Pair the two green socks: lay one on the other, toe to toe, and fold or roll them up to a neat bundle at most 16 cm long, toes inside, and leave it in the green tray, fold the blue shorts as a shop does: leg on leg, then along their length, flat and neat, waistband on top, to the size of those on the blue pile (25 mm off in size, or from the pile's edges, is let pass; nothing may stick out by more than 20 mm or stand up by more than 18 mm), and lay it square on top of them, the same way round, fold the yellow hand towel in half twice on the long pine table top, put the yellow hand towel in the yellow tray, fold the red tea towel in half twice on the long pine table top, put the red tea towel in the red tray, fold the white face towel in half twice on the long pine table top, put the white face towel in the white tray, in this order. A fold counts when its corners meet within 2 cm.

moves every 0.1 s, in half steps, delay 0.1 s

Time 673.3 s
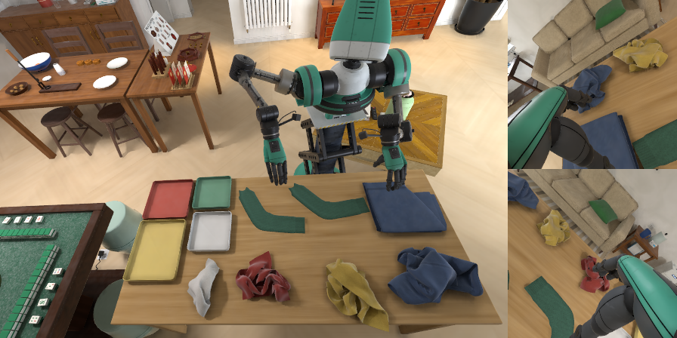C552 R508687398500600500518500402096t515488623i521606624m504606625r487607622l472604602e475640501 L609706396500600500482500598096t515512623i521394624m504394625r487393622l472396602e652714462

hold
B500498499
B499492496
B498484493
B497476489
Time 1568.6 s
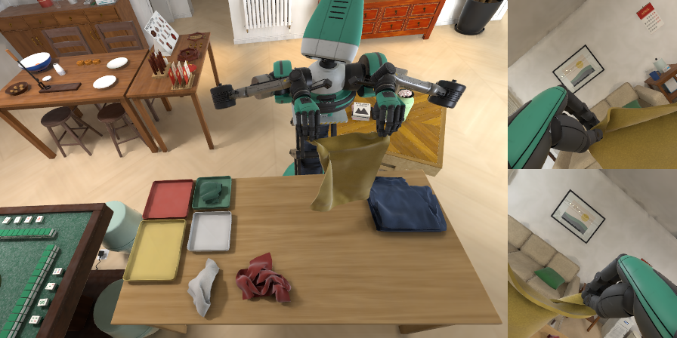C552 R537648401506577436507436424000t516544624i522548625m504552627r487547622l472549610e454654474 L591648400490576436511564576002t515462625i518445627m504445627r487453622l472451609e677662460

hold
hold
L500498500
hold
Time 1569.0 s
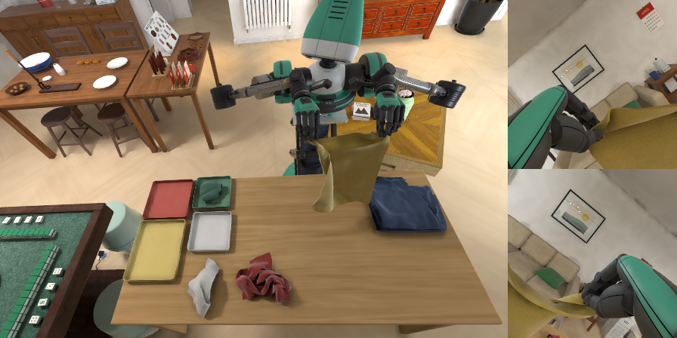C552 R537648401506577436507436424000t516544624i522548625m504552627r487547622l472549610e454654474 L591649400490576436511564576002t515462625i518445627m504445627r487453622l472451609e677662460

hold
hold
hold
hold
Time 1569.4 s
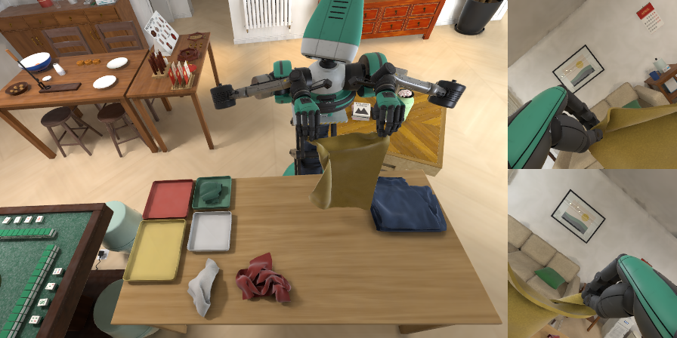C552 R537648401506577436507436424000t516544624i522548625m504552627r487547622l472549610e454654474 L591648400490576436511565576002t515462625i518445627m504445627r487453622l472451609e677662460

hold
hold
hold
hold
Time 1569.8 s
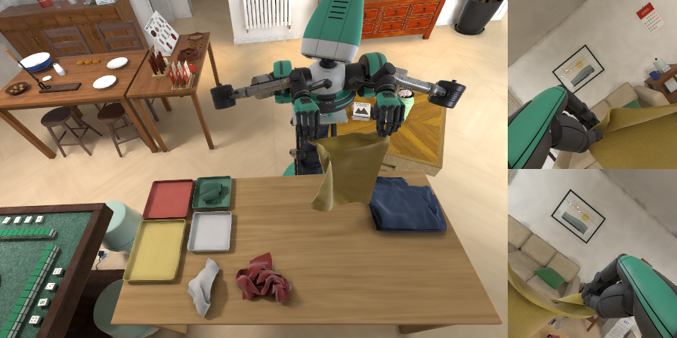C552 R537648401506577436507436424000t516544624i522548625m504552627r487547622l472549610e454654474 L591648400490576436511565576002t515462625i518445627m504445627r487453622l472451609e677662460

hold
hold
hold
hold
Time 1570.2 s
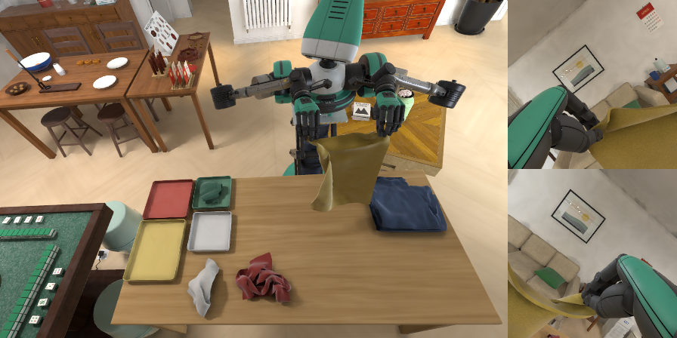C552 R537648401506577436507436424000t516544624i522548625m504552627r487547622l472549610e454654474 L591648400490576436511565576002t515462625i518445627m504445627r487453622l472451609e677662460

hold
hold
hold
hold
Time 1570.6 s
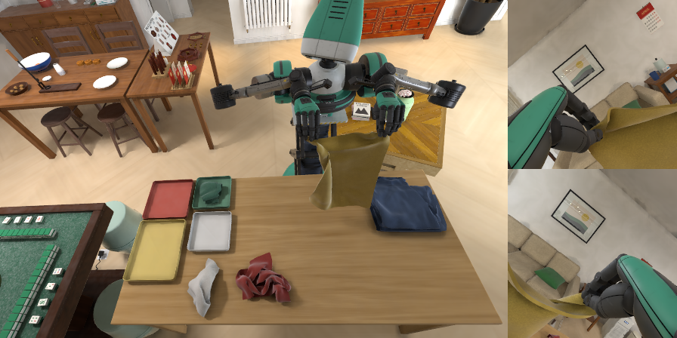C552 R537648401506577436507436424000t516544624i522548625m504552627r487547622l472549610e454654474 L591648400490576436511565576002t515462625i518445627m504445627r487453622l472451609e677662460

hold
hold
hold
hold
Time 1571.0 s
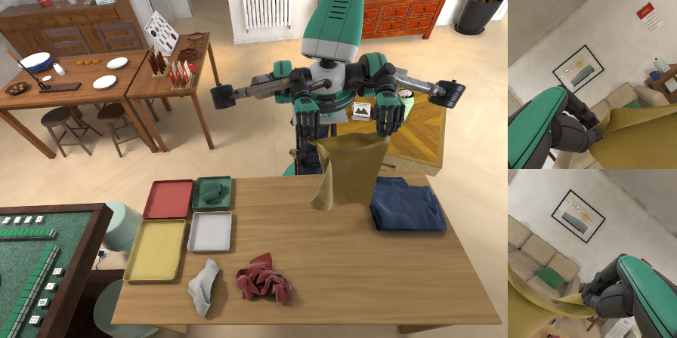C552 R537648401506577436507436424000t516544624i522548625m504552627r487547622l472549610e454654474 L591648400490576436511565576002t515462625i518445627m504445627r487453622l472451609e677662460

hold
hold
hold
hold
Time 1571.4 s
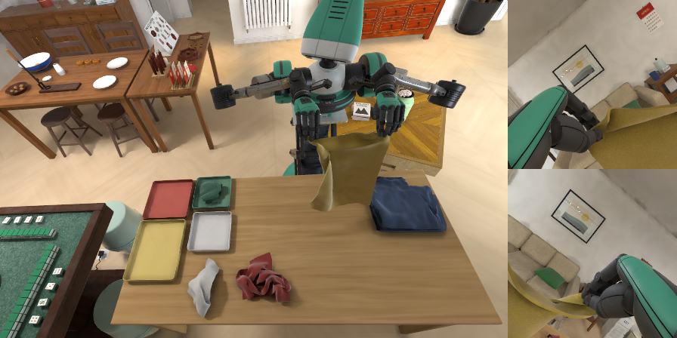C552 R537648401506577436507436424000t516544624i522548625m504552627r487547622l472549610e454654474 L591648400490576436511565576002t515462625i518445627m504445627r487453622l472451609e677662460

hold
hold
hold
hold
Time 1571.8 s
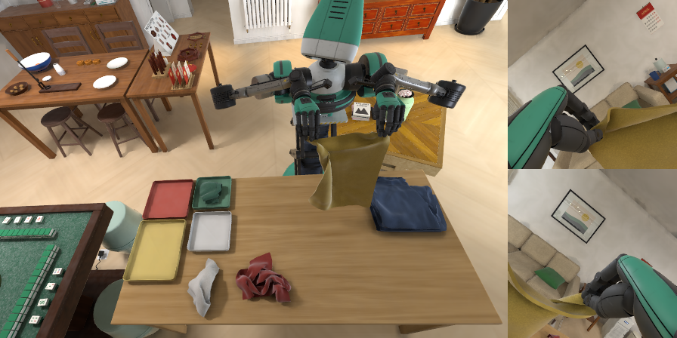C552 R537648401506577436507436424000t516544624i522548625m504552627r487547622l472549610e454654474 L591648400490576436511565576002t515462625i518445627m504445627r487453622l472451609e677662460

hold
hold
hold
hold
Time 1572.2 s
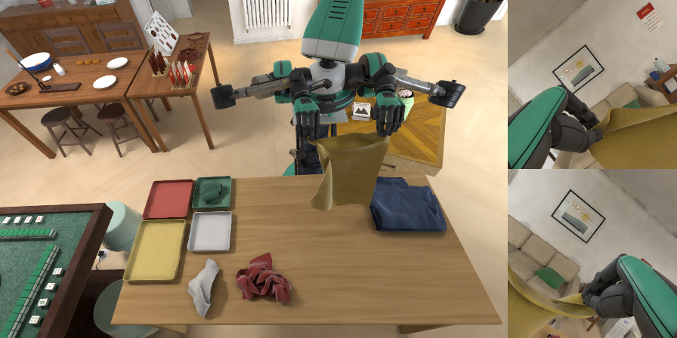C552 R537648401506577436507436424000t516544624i522548625m504552627r487547622l472549610e454654474 L591648400490576436511565576002t515462625i518445627m504445627r487453622l472451609e677662460

hold
hold
hold
hold
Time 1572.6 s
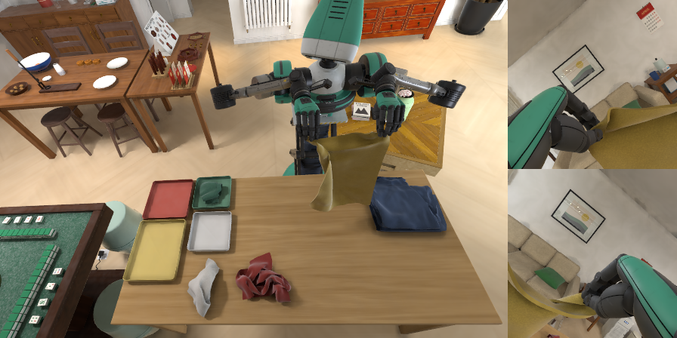C552 R537648401506577436507436424000t516544624i522548625m504552627r487547622l472549610e454654474 L591648400490576436511565576002t515462625i518445627m504445627r487453622l472451609e677662460

hold
hold
hold
hold
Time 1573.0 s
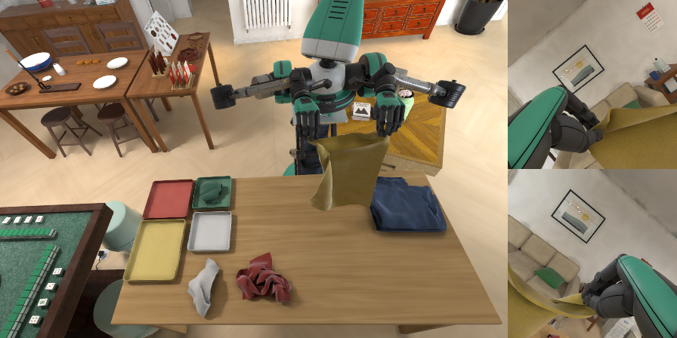C552 R537648401506577436507436424000t516544624i522548625m504552627r487547622l472549610e454654474 L591648400490576436511565576002t515462625i518445627m504445627r487453622l472451609e677662460

hold
hold
R500498500502502499500
R499498498504506499500
R499498498508510499500
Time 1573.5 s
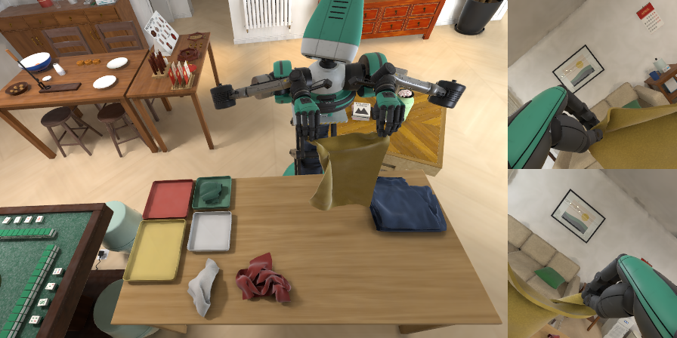C552 R537648401506577436507436423000t516544624i522548625m504552627r487547622l472549610e454654474 L591648400490576436511565576002t515462625i518445627m504445627r487453622l472451609e677662460

R497500497511514500500
R497498497515518499500
R496498495516522496500
R496496495518524496500
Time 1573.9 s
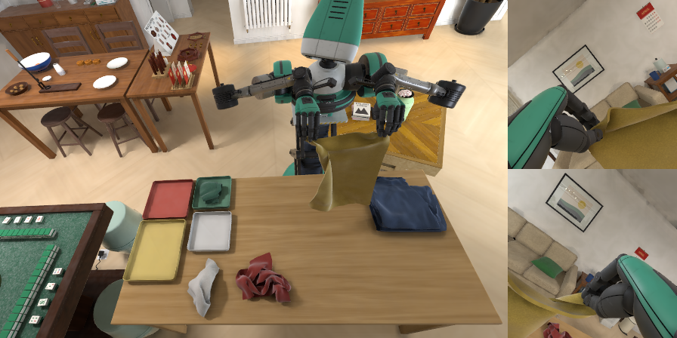C552 R537649400501582442498442418000t516544624i522548625m504552627r487547622l472549610e458651470 L591648400490576436511565576002t515462625i518445627m504445627r487453622l472451609e677662460

R496498495518524497500
R496496495518524497500
R495496493518524497500
R495498493518524497500
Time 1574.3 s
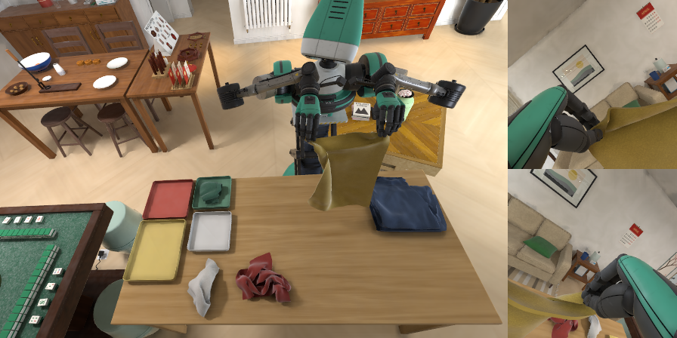C552 R536648400494589454482454413000t516544624i522548625m504552627r487547622l472549610e464647464 L591648400490576436511565576002t515462625i518445627m504445627r487453622l472451609e677662460

R495498493518522496500
R495498493516522496500e528474490
R494498496516522498500e526464497
R494498496516520498500e524464502
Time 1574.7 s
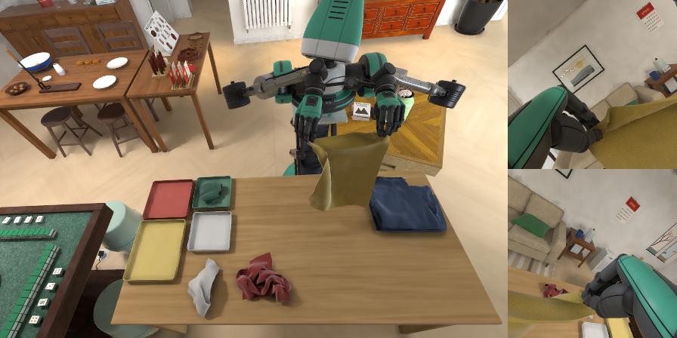C552 R534648399490594467466466412000t516544624i522548625m504552627r487547622l472549610e471642460 L591648400490576436511565576002t515462625i518445627m504445627r487453622l472451609e677662459

R497496497512518498500e518468504
R497500497508512499500e512476504
R497496499504506499500e507482506
R498500501502502499500e503492503
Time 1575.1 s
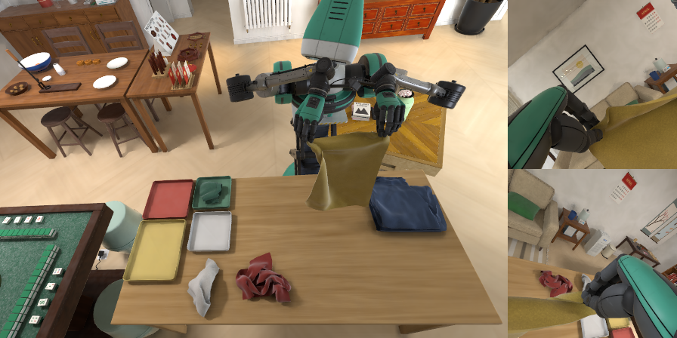C552 R533648398488597478454475415000t516544624i522548625m504552627r487547622l472549610e475636460 L592648400490576436511565576002t515462625i518445627m504445627r487453622l472451609e677662459

hold
hold
hold
hold
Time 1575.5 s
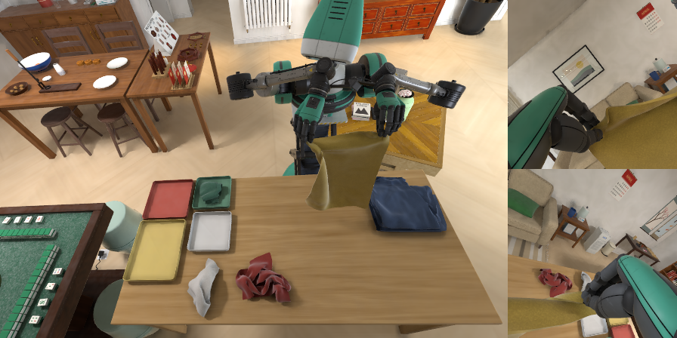C552 R533648398488597479453476415000t516544624i522548625m504552627r487547622l472549610e475635461 L591648400490576436511565576002t515462625i518445627m504445627r487453622l472451609e677662459

hold
hold
hold
hold
